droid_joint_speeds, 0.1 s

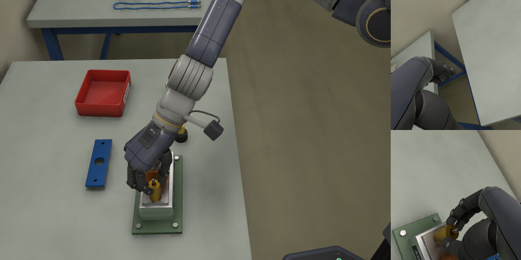R joints 37 103 -121 94 74 -27 43, 544 -128 119, -1 -1 -100, 88 47 -1, 16, tips 16 30 124, 24 61 125, 7 60 125, -10 43 56, -22 41 51. L joints 69 61 -48 123 59 -107 25, 413 303 276, 0 0 -100, -100 0 0, 96, tips 15 12 123, 21 -106 124, 4 -106 125, -13 -107 122, -28 -104 102. Torso joints 611. Base. Camera 540 358 760, -12 -69 -71, -98 18 -1

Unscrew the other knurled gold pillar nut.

[0.29, -0.44, 0.41, -0.26, 1.22, -0.13, -2.34, 0.99, -0.010, -0.005, 0.008, 0.000, 0.000, 0.000, 0.000, 0.000, 0.000, 0.000, 0.000, 0.000, 0.000, 0.000, 0.000, 0.01, -0.04, -0.04, 0.02, -0.04, 0.02, -0.01, 0.00, 0.000, 0.000, 0.000, 0.000, 0.000, 0.000, 0.000, 0.000, 0.000, 0.000, 0.000, 0.000, 0.000, 0.000, 0.000, 0.014, 0.000, 0.000, 0.00]
